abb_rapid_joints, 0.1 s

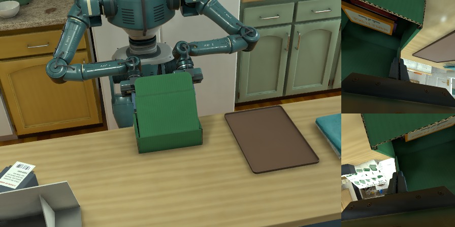R joints 51 31 -85 120 -17 -91 91, 495 -87 999, 94 -6 -34, 9 99 6, 2. L joints 58 39 -78 123 13 -87 84, 502 123 1004, 79 3 -61, -8 100 -5, 2. Torso joints 466. Base. Camera 1834 -156 1938, -80 12 -59, 17 98 -4
T_ROB_R: MoveAbsJ [50.5,31.0,-84.8,119.8,-17.2,-91.1,90.8], vmax, fine, tool0;
T_ROB_R: g_MoveTo 2.2;
T_ROB_L: MoveAbsJ [58.1,38.9,-78.0,122.7,13.1,-87.2,84.3], vmax, fine, tool0;
T_ROB_L: g_MoveTo 2.2;
Set_torso [465.6];
Set_base [0.0,0.0,0.0];

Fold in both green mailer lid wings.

T_ROB_R: MoveAbsJ [47.8,32.0,-90.2,117.7,-30.1,-88.9,95.5], vmax, fine, tool0;
T_ROB_R: g_MoveTo 3.0;
T_ROB_L: MoveAbsJ [54.1,40.3,-82.6,124.0,-1.1,-84.3,87.8], vmax, fine, tool0;
T_ROB_L: g_MoveTo 3.0;
Set_base [0.0,0.1,0.0];
